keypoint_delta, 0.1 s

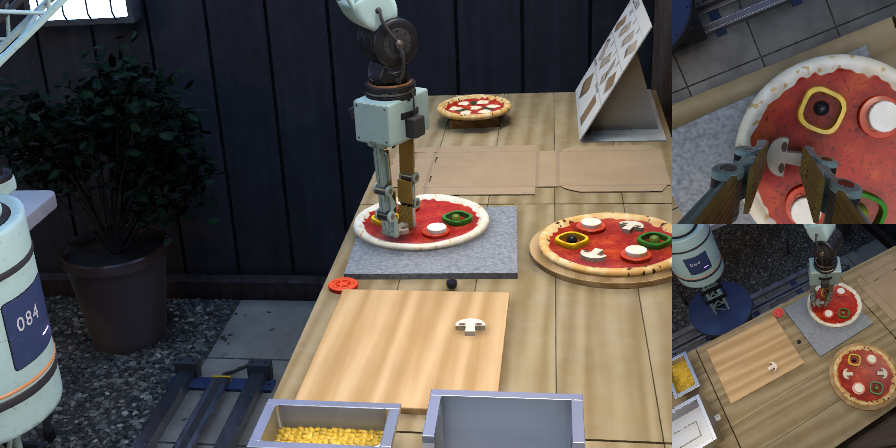R 57 730 1747, 0 100 0, 65 0 76, 40. Camera 780, -3 39 92, 100 8 0

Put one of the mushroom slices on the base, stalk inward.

R500505499504499505498499498
